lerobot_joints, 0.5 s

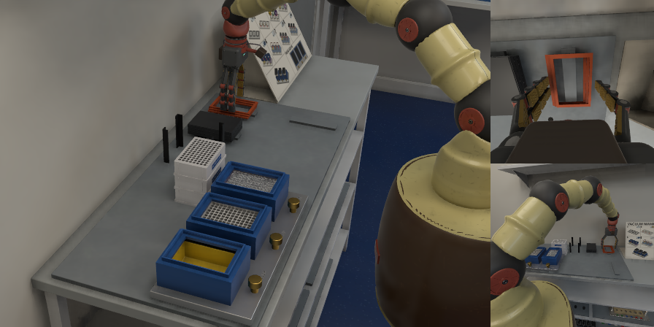R joints 45 54 16 49 0 60 -30, 593 -559 909, 0 0 -100, -25 -97 0, 99. Torso joints 262. Base. Camera 443 1133 1752, 5 -84 -53, -100 -8 3
{"j1.pos": 44.9, "j2.pos": 54.5, "j3.pos": 16.1, "j4.pos": 48.7, "j5.pos": 0.3, "j6.pos": 60.5, "j7.pos": -30.5, "grip.pos": 75, "t1.pos": 261.8, "forward.pos": 0.0, "left.pos": 0.0, "turn_left.pos": 0.0}

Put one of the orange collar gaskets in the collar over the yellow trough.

{"j1.pos": 44.9, "j2.pos": 54.4, "j3.pos": 16.5, "j4.pos": 49.0, "j5.pos": 0.2, "j6.pos": 59.6, "j7.pos": -30.4, "grip.pos": 59, "t1.pos": 261.8, "forward.pos": 0.0, "left.pos": 0.1, "turn_left.pos": 0.0}
